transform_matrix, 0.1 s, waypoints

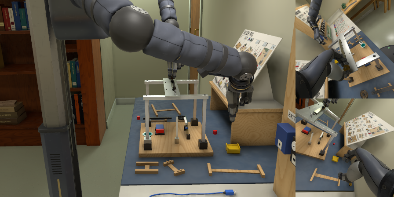R 529 -263 1034, 4 13 -99, 31 94 14, 44, tips 15 18 124, 24 76 125, 6 76 125, -10 40 66, -21 39 60. L 369 107 1077, 1 0 -100, -5 100 0, 17, tips 15 -31 124, 24 -62 126, 6 -63 125, -10 -43 56, -22 -42 51. Base. Camera 251 -1112 1362, 1 95 -30, 100 -2 -2
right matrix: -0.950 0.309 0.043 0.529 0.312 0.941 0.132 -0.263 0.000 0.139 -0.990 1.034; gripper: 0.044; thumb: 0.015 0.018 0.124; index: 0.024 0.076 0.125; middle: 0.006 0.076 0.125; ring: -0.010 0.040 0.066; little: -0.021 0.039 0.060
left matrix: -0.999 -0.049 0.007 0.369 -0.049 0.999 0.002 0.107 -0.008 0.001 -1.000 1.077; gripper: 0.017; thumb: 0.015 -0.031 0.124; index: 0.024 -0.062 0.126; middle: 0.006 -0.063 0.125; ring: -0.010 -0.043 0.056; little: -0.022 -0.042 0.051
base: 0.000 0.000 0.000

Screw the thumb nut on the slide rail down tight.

right matrix: -0.949 0.313 0.046 0.529 0.316 0.940 0.129 -0.261 -0.003 0.137 -0.991 1.034; thumb: 0.015 0.017 0.124
left matrix: -0.999 0.046 0.003 0.367 0.046 0.999 -0.002 0.107 -0.003 -0.002 -1.000 1.076; gripper: 0.002; thumb: 0.015 -0.044 0.120; index: 0.023 -0.056 0.124; middle: 0.006 -0.059 0.123; little: -0.021 -0.042 0.051
